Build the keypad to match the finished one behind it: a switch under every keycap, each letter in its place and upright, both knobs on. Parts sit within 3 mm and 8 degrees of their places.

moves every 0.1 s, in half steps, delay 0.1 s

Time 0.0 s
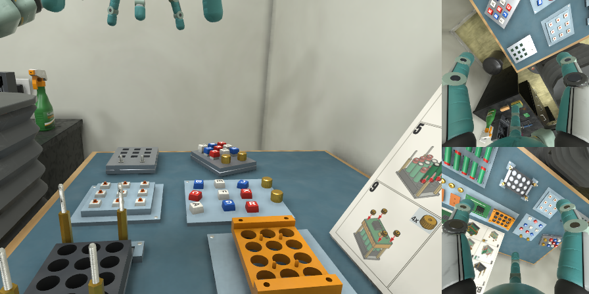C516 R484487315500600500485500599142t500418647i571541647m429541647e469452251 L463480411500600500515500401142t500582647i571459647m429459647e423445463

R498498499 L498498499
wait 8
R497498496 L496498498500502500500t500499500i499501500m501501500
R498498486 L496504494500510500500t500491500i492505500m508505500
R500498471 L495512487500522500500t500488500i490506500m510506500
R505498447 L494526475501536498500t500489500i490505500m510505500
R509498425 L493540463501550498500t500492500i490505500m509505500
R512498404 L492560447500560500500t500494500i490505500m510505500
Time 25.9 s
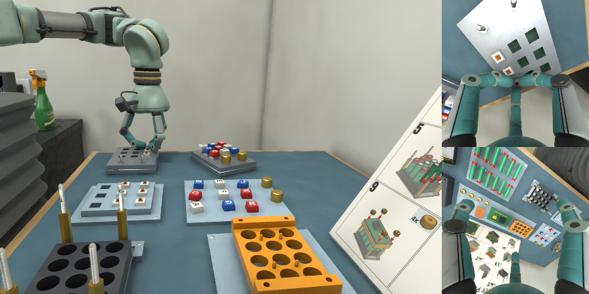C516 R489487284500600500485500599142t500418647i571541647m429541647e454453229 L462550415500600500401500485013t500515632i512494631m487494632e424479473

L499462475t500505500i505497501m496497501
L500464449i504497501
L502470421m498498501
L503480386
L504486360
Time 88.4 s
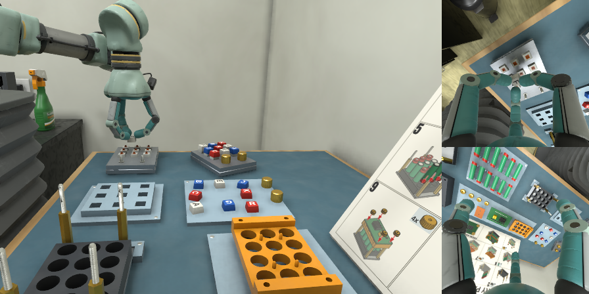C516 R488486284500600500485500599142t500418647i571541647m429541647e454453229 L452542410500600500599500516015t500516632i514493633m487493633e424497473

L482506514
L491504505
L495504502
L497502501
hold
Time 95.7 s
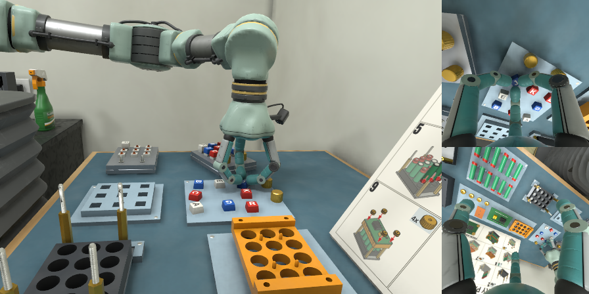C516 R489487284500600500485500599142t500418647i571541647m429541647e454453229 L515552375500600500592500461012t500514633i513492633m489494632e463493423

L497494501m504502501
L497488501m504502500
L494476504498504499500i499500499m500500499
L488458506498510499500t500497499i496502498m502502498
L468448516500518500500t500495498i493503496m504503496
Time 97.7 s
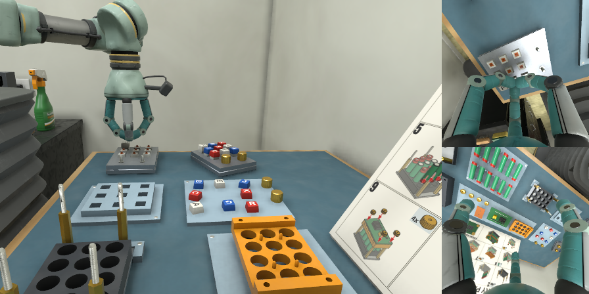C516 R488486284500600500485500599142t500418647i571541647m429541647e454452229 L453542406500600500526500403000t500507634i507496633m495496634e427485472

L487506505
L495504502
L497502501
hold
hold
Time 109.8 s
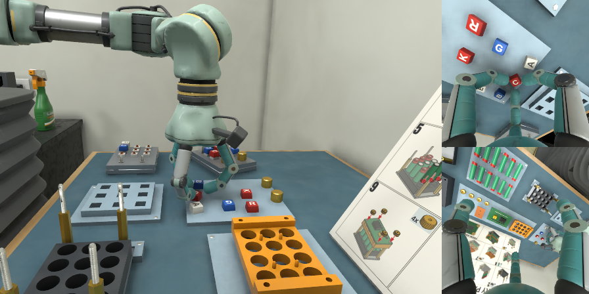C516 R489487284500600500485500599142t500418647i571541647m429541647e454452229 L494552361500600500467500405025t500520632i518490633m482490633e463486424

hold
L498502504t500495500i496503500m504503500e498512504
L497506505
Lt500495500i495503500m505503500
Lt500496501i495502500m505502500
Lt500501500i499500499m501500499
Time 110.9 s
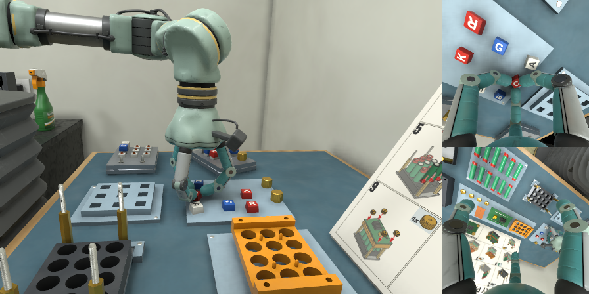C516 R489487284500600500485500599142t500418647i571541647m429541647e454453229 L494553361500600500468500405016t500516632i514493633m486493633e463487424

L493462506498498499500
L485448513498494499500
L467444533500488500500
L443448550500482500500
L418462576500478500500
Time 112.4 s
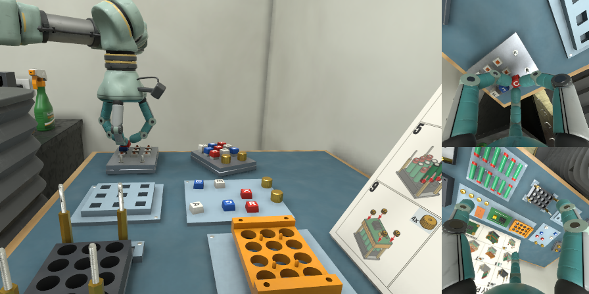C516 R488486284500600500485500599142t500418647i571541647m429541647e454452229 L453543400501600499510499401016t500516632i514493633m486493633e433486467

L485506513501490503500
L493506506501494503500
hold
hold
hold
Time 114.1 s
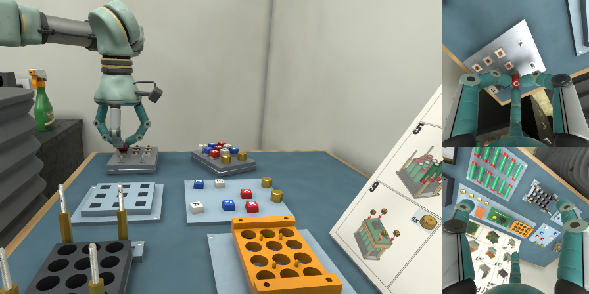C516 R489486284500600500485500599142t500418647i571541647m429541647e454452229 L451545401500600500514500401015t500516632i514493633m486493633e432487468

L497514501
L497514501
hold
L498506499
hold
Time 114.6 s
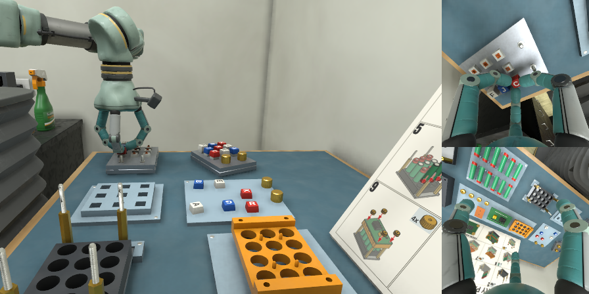C516 R488486284500600500485500599142t500418647i571541647m429541647e454452229 L451547401500600500512500401015t500515632i514492632m486493633e432488468

L500504500
L500500500
L500494500
hold
hold
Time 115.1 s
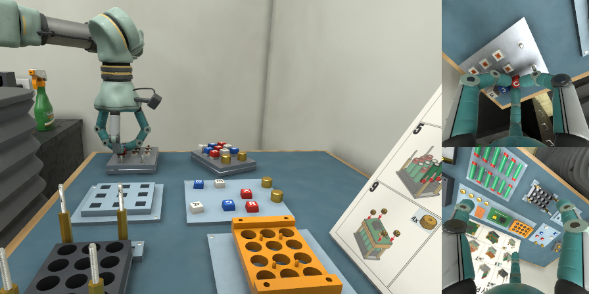C516 R488487284500600500485500599142t500418647i571541647m429541647e454452229 L451548401500600500512500401015t500515632i514492633m486493632e432488468

L498496499498500499500
hold
L498496499m509504494
hold
Lt500498499i496502497m505502497
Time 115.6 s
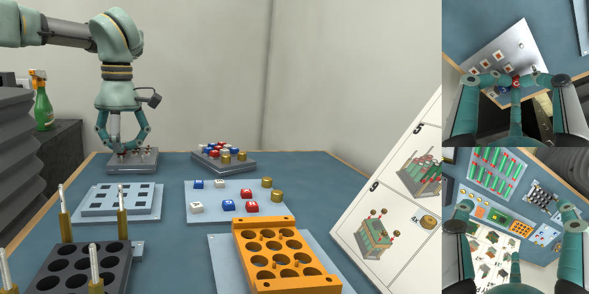C516 R489486284500600500485500599142t500418647i571541647m429541647e454452229 L451547401500600500512500401015t500515632i513493632m485493633e431488468

L499494497t500500499i499500500m501500500
L499488497500498500500t500502500i501499500m499499500
L501482498t500503500i503498500m497498500
L510478494500486500500t500504501i504498500m496498500
L527478486500468500500m497498500
L552482474500444500500t500502500i502499500
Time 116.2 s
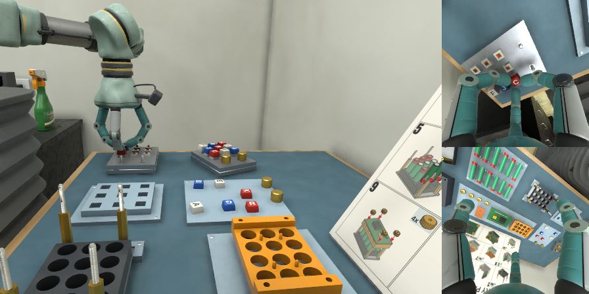C516 R489486284500600500485500599142t500418647i571541647m429541647e454452229 L451545401500600500514500401021t500518632i515491632m483491633e432487468

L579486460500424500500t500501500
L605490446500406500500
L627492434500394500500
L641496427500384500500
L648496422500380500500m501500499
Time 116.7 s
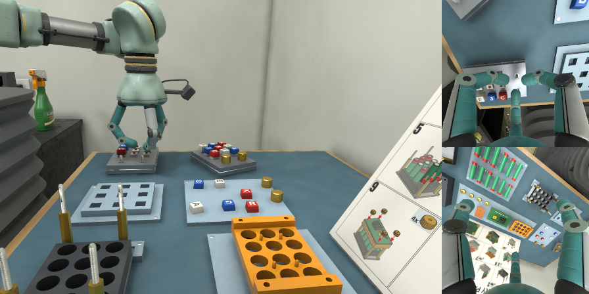C516 R489487284500600500485500599142t500418647i571541647m429541647e454452229 L467543393500600500560500420025t500520632i517490632m482490633e443489458

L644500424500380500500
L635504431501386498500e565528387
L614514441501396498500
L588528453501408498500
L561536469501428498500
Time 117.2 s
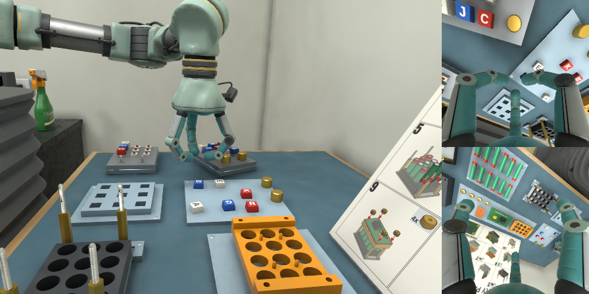C516 R489487284500600500485500599142t500418647i571541647m429541647e454452229 L495543378499600500599501487024t500520632i517490632m482490632e457493437

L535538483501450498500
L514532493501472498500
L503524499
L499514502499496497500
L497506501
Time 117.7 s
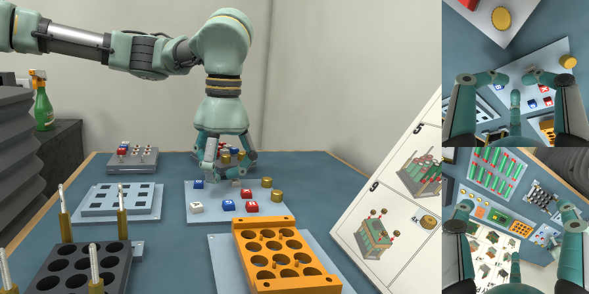C516 R489487284500600500485500599142t500418647i571541647m429541647e454452228 L504551374499600500597501522024t500520632i517490632m482490632e460499428

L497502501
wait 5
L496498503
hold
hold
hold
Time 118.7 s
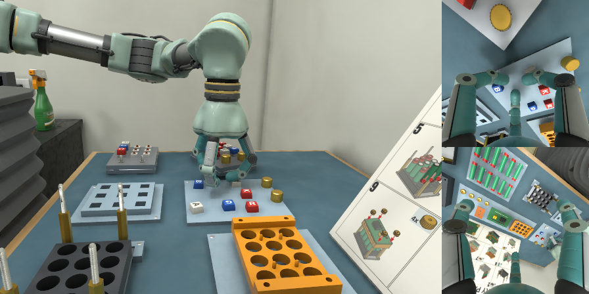C516 R489487284500600500485500599142t500418647i571541647m429541647e454452228 L504552374500600500597500522024t500520632i517490632m482490632e459500429

L497490501
L499482502
L509474504500498500500
L520472505
L533482509
L540496510500498500500
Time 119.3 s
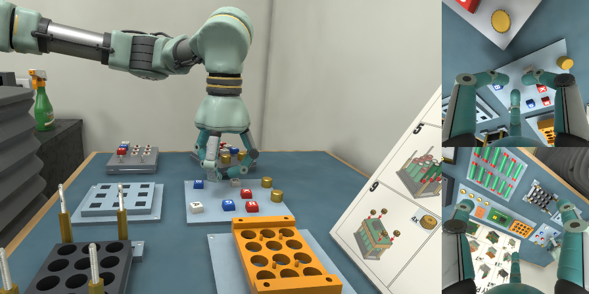C516 R489487284500600500485500599142t500418647i571541647m429541647e454452228 L505549374500600500597500523024t500520632i517490632m482490632e460498429

L533510509
L520518505
L507518503
L499514502
hold
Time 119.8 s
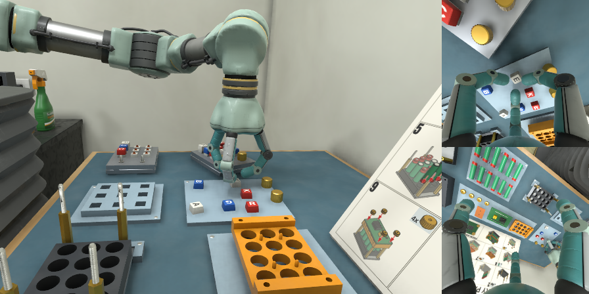C516 R489487284500600500485500599142t500418647i571541647m429541647e454452228 L511551376500600500597500524024t500520632i517490632m482490632e461498426

L497502501
hold
hold
hold
L497502501t500496500i496502500m503502500
L499504502t500495500m504502500
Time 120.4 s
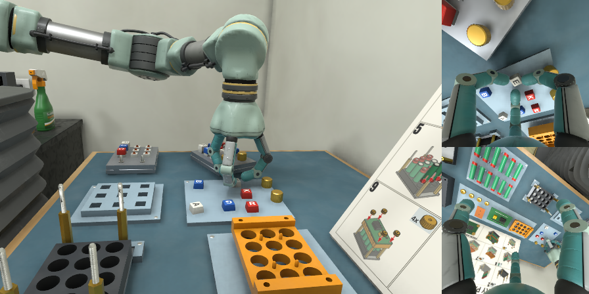C516 R489487284500600500485500599142t500418647i571541647m429541647e454452228 L511552375500600500597500524023t500519632i517490633m483490632e461498425

L499504502500502500500i496502500
Lt500496500i496502500m504502500
Lt500499500i498501500m500500501
L496498503t500500499i497502498m502501498
Lt500499498i495503496m505503496
L496498503
L497490501i496502497m504502498
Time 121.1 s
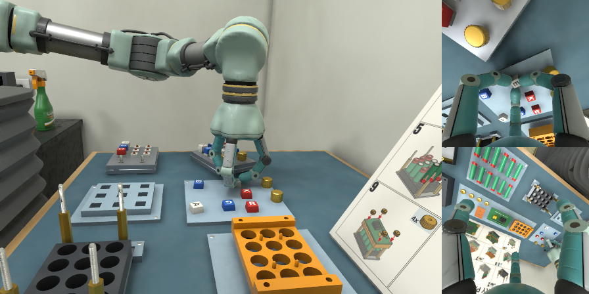C516 R489487284500600500485500599142t500418647i571541647m429541647e454452228 L511553376500600500597500523016t500516632i513492633m486492632e461499425

L496480503t500497499i495502497m505502498
L491462505m505502497
L482450509
L457446522500502500500t500497498
L431450534
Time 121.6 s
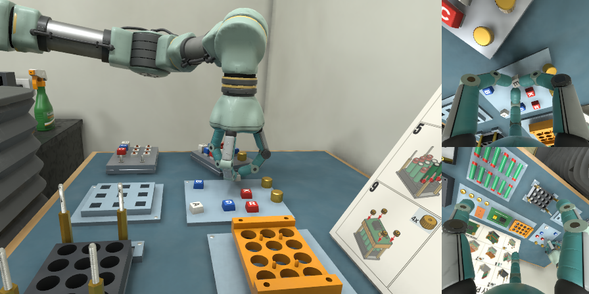C516 R489487284500600500485500599142t500418647i571541647m429541647e454452228 L510548376500600500597500523015t500515632i513493632m486492632e461496427

L396462551500504500500e461500588
L373476564500504500500
L351490571500506500500
L342496576
L344498572499506502500
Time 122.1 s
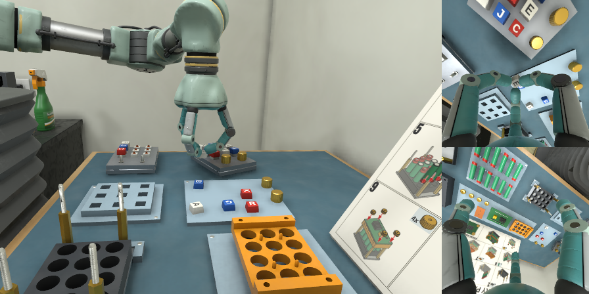C516 R489487284500600500485500599142t500418647i571541647m429541647e454452229 L491542385501600500598499521015t500515632i513492633m486492632e453495443

L355498568499506502500
L374500560
L395502550501506503500
L420504538
L443506526
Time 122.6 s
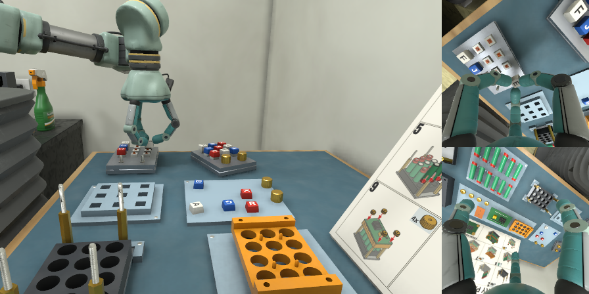C516 R488486284500600500485500599142t500418647i571541647m429541647e454452229 L463542399501600500599499517015t500515632i513492633m486492632e436498463

L465508517499502502500
L481508508
hold
L496502500
hold
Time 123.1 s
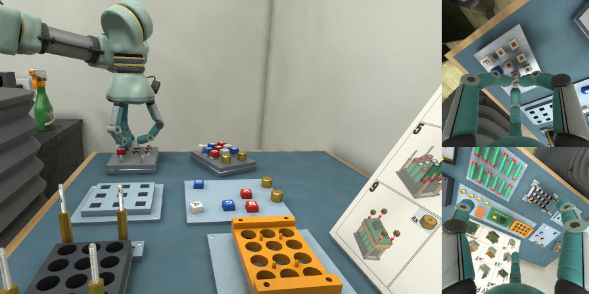C516 R489487284500600500485500599142t500418647i571541647m429541647e454452229 L457543402500600500599500515015t500515632i513492633m486492632e433499466

L497500501
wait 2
L497504501500504500500t500496498i493504495m507504495
L497508501500506500500i492504495
L497512501m508504495
L497514501i492504494
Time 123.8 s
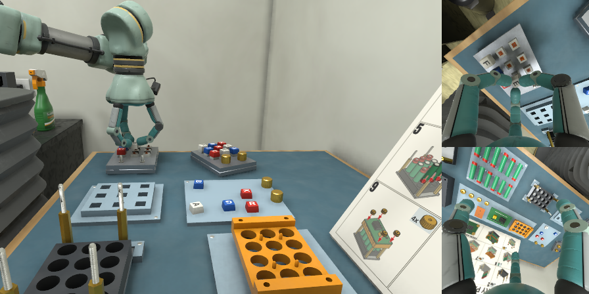C516 R489487284500600500485500599142t500418647i571541647m429541647e454452229 L457544402500600500599500514015t500515632i513493632m486492632e432499466

L498514499t500495497
L500514500
L500510500
hold
hold
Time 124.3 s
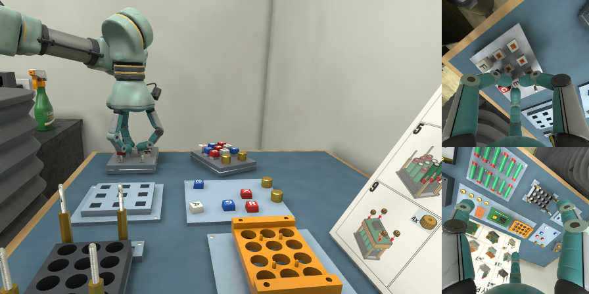C516 R488486284500600500485500599142t500418647i571541647m429541647e454452229 L457547402500600500599500513015t500515632i513493632m486492632e432501466

hold
L497498501
L497496501
L497494501
hold
hold
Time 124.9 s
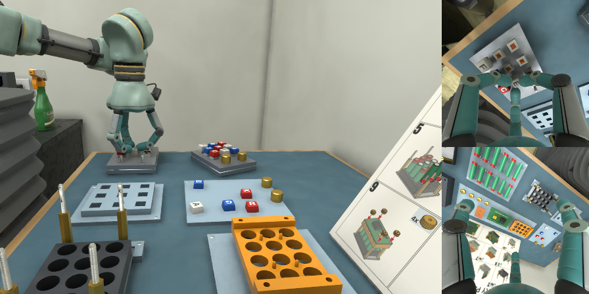C516 R489487284500600500485500599142t500418647i571541647m429541647e454452229 L457547402500600500599500513015t500515632i513493632m486492632e432501466

L497494501t500497498i494503496m506504496
L497492501t500499499i498501499m502501499
L498484499t500501500i501500500m499499500
L502478496t500502500i502499500m498498500
L518476486500502500500t500504500i504498500m496498500
L536480471500504500500t500504500i504497500m497498500
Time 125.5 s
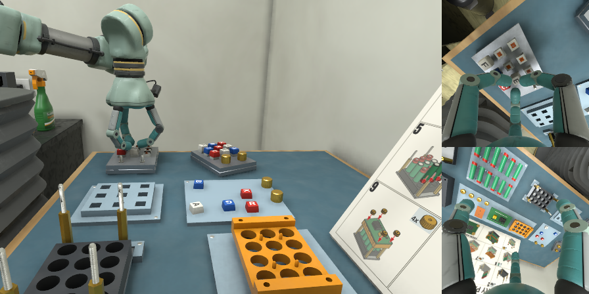C516 R488486284500600500485500599142t500418647i571541647m429541647e454452229 L457545401500600500599500513019t500518632i515492632m484491632e433499466

L562486452500508500500
L584490434500508500500e574496427
L606494417501510498500e586494408
L618496405501510498500e589496392
L619502404501510498500e584490389
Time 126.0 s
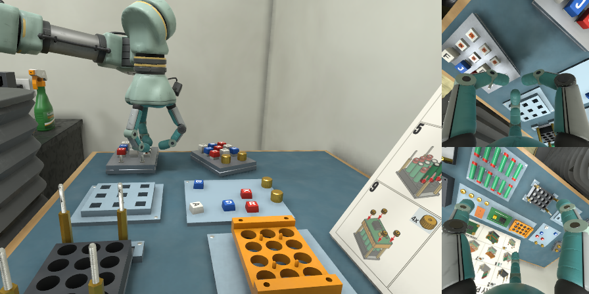C516 R489487284500600500485500599142t500418647i571541647m429541647e454452229 L472543391500600500600500508024t500520632i517490632m482490632e443498456

L612506409501510498500e571492392
L595518425501510498500
L574528442499508497500
L548536463499506497500
L525538481
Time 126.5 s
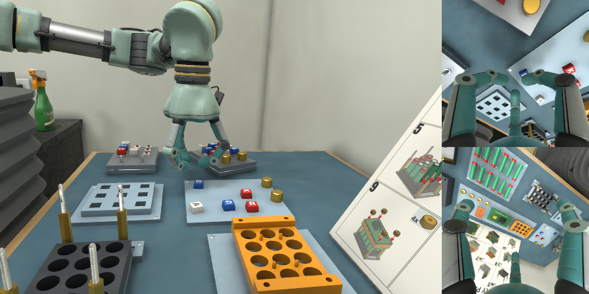C516 R489487284500600500485500599142t500418647i571541647m429541647e454452228 L493547374499600500600501501024t500520632i517490632m482490632e458497434

L511530492
L501520498
L498510499
hold
hold
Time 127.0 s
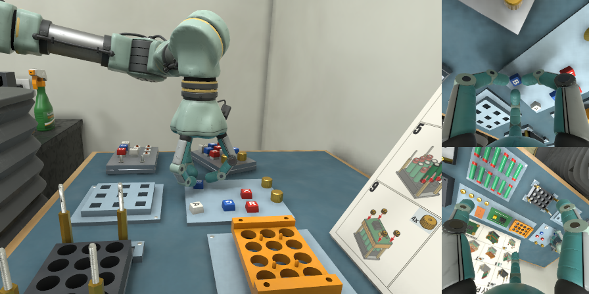C516 R489487284500600500485500599142t500418647i571541647m429541647e454452229 L494552373500600500600500500024t500520632i517490632m482490632e458500432

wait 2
L497504501t500495500i496502500m504502500
L496508500
L496508500500498500500t500495500m504502500
Lt500496500i496502500m504503500
Lt500501500i500501500m501501500
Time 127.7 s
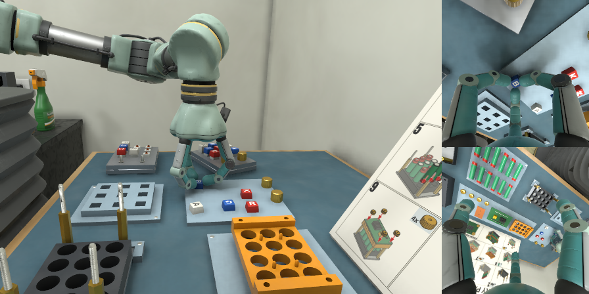C516 R489487284500600500485500599142t500418647i571541647m429541647e454452228 L494553372500600500600500501017t500516632i514491632m486492632e458501432

L497500501t500499499i497502498m503502498
L497500501t500498498i495503496m505503496
L497498501i495502497
L497490501
L497480501
L493462506
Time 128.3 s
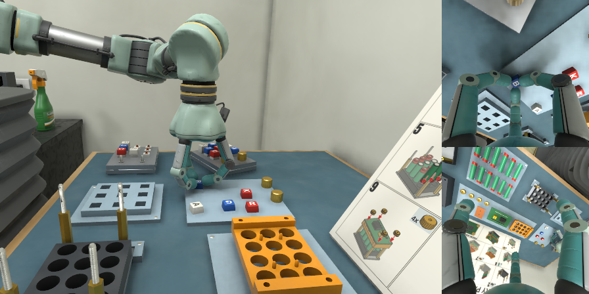C516 R489487284500600500485500599142t500418647i571541647m429541647e454452229 L494552372500600500600500501016t500516632i514492632m486492632e458500432

L487450514500498500500t500499499i497501498m503501498
L469444532
L450448554500494500500
L426462582500494500500
L406476601499492502500
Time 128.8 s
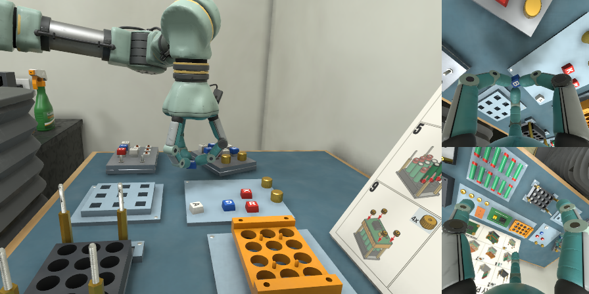C516 R489487284500600500485500599142t500418647i571541647m429541647e454452228 L489544377501600500600499503016t500516632i514492632m486492632e457496437

L389488618499492502500e415508619
L384494624499490502500t500498499i496502498m504502498e397516624
L385496621500490500500m504502497
L395498610500490500500t500497499i495502497
L409500594502492501500
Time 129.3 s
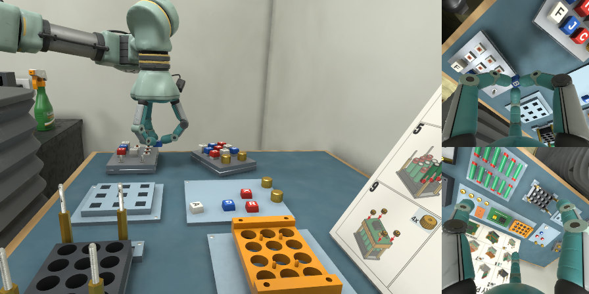C516 R488486284500600500485500599142t500418647i571541647m429541647e454452228 L469542400501600500600499509016t500516632i514492632m486492632e440496460

L424502577501492503500
L444504558501494503500
L461506541499494502500
L476508526500496500500i495503497
L487508514
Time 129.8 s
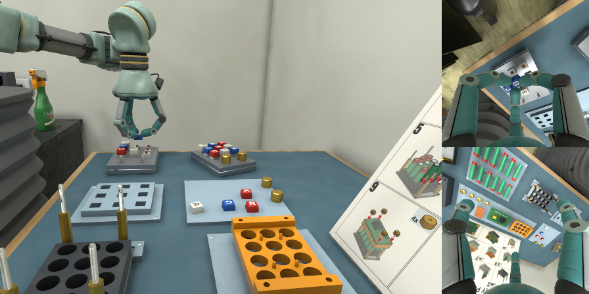C516 R488486284500600500485500599142t500418647i571541647m429541647e454452228 L456543413500600500599500514016t500515632i514492632m486492632e423496473

L493506506
hold
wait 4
L498498499
L499498497
hold
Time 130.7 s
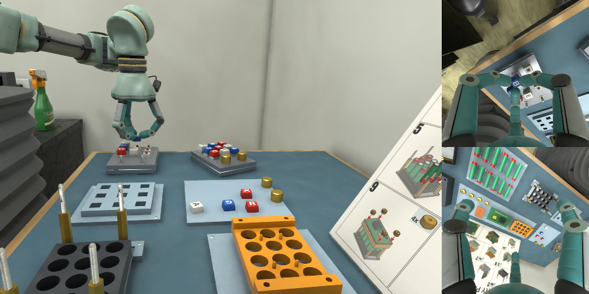C516 R489486284500600500485500599142t500418647i571541647m429541647e454452229 L455544415500600500599500515016t500515632i514492632m486492632e420497475

hold
hold
L498504499t500497498m506503497
L498508499t500496497i493504495m507504495
L500514500500502500500
L500514500i492504495
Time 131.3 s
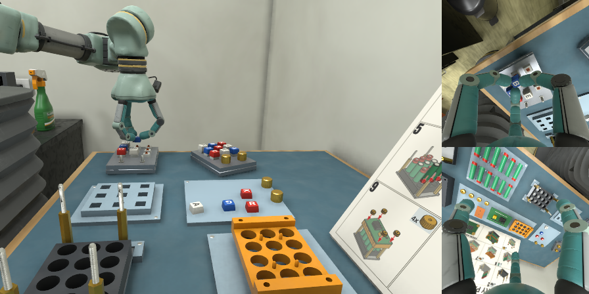C516 R488486284500600500485500599142t500418647i571541647m429541647e454452229 L455545414500600500599500515016t500515632i514492632m486492632e421497474

L500514500
L498512499
L498508499t500495497
L498504499
hold
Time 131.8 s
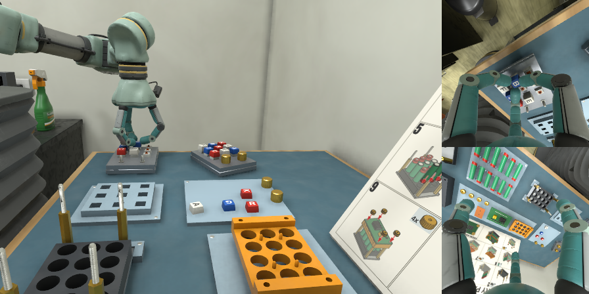C516 R488486284500600500485500599142t500418647i571541647m429541647e454452229 L455547414500600500599500514016t500515631i514492632m486492632e420499474

hold
L498500499
L498496499
hold
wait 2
L498494499t500498499i496502498m504502498
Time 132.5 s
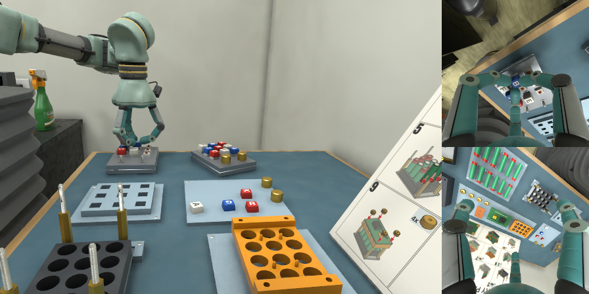C516 R489487284500600500485500599142t500418647i571541647m429541647e454452229 L455547414500600500599500514016t500515632i514492632m486492632e420499474

L498492499t500500499i499500500m501500500
L500486500t500502500i501499500m499499500
L502480496500504500500t500503500i503498500m497498500
L511478485500514500500t500504501m496498500
L523480469500526500500
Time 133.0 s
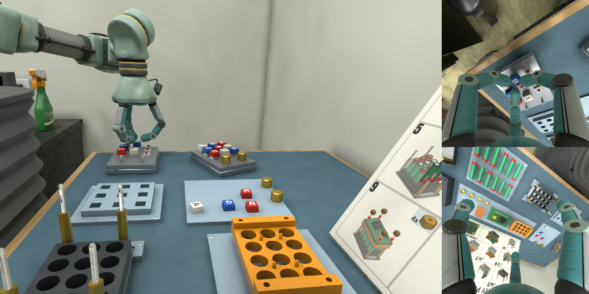C516 R488486284500600500485500599142t500418647i571541647m429541647e454452229 L455545414500600500599500513020t500518632i516491632m485491632e421498474

L543484447500540500500
L560488429500550500500
L578492406500562500500t500501500i501500500
L592494391500568500500
L599496379501576498500
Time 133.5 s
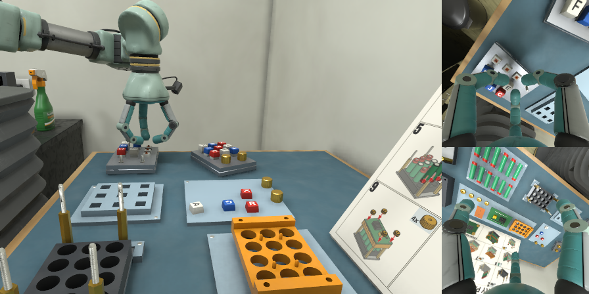C516 R489487284500600500485500599142t500418647i571541647m429541647e454452229 L468543400499600500598501478024t500520632i518490632m483490632e438495462

L604496374501580498500
L606496373499582497500
L606496373499584497500e588474365
L606498375499582497500e576480363
L602500378499580497500
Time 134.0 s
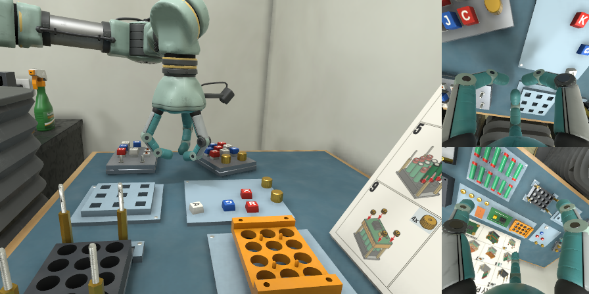C516 R489487284500600500485500599142t500418647i571541647m429541647e454452229 L489543375499600500571501430025t500520632i518490632m483490632e457489437

L595504388498574499500
L584510402499568497500
L565524424499558497500
L546534444499548497500
L526538468498532499500
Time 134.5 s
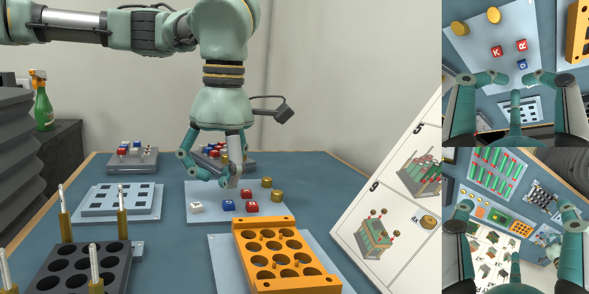C516 R489487284500600500485500599142t500418647i571541647m429541647e454452229 L505546356500600500533501406025t500520632i518490632m483490632e465486414

L512534484498520499500
L504524495
L498516499
L497508501
hold
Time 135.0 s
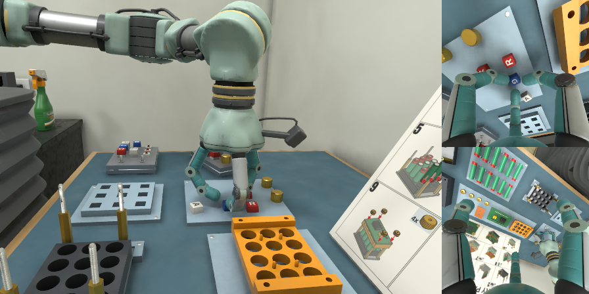C516 R489487284500600500485500599142t500418647i571541647m429541647e454452229 L507551353500600500524500403025t500520632i518490632m483490632e466489411

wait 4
L498498504
hold
hold
L496490503
L496482503
L498474504500502500500
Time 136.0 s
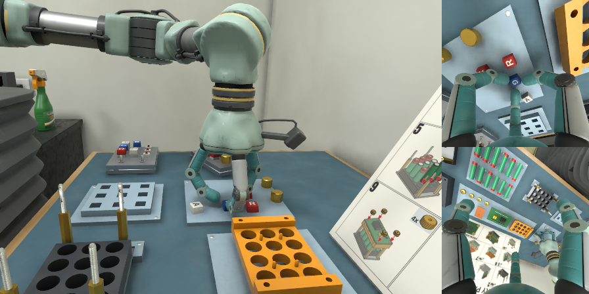C516 R489487284500600500485500599142t500418647i571541647m429541647e454452229 L507552354500600500525500403025t500520632i518490632m483490632e466490411

L502476505
L502492505
L502508505500502500500
L499516502
L499514502
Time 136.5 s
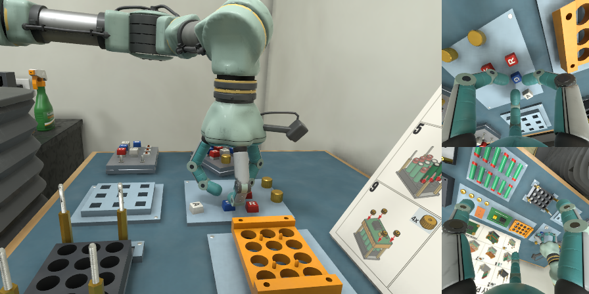C516 R489487284500600500485500599142t500418647i571541647m429541647e454452229 L508550354500600500524500403025t500520632i518490632m483490632e466488411

L497508501
L497504501
hold
hold
hold
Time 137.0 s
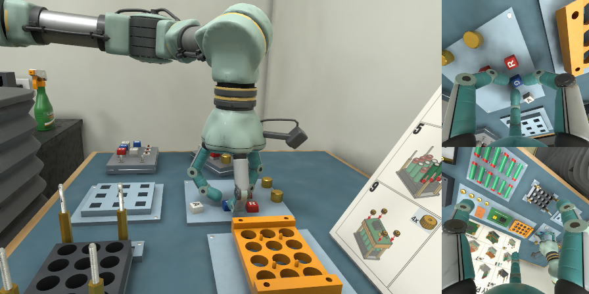C516 R489487284500600500485500599142t500418647i571541647m429541647e454452229 L508552354500600500523500403025t500520632i518490632m483490632e466489411

L497490501
L497484501500498500500
L500476504500484500500
L504476511500468500500
L508480517500446500500
L511484523500426500500
